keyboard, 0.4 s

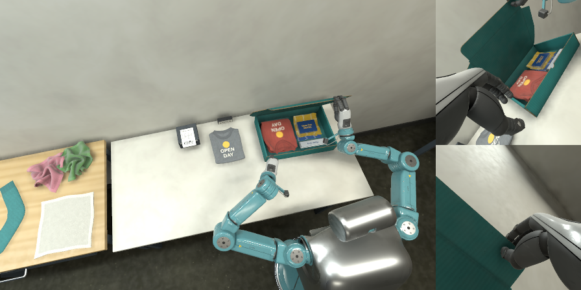R 499 1003 685, -16 9 98, -1 -100 9, 0, tips 17 49 119, 21 65 125, 4 61 127. L 196 1140 407, 6 97 25, -24 26 -94, 44, tips 15 -18 125, 21 -77 125, 4 -76 126. Base. Camera 1344, -5 90 42, 100 5 0

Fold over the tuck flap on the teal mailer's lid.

R> f11 s3 i7 j1 thumb 0 -1 0 index 0 -1 0
